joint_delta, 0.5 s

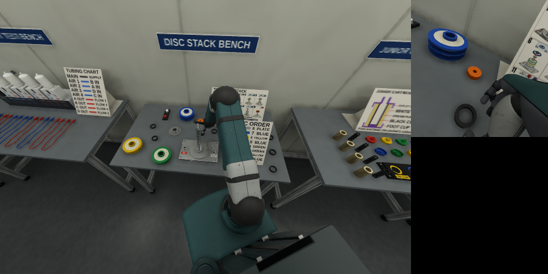R joints 9 54 98 -4 29, 663 -69 54, 4 29 -96, 83 -54 -13, 35, tips 16 12 114, 15 81 115, 6 43 74. Torso joints 685. Base. Camera 11 147 850, 58 -21 -79, -34 -94 0

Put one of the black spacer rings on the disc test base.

R507530573261668495t500503498i500496497m500501499 B500500500
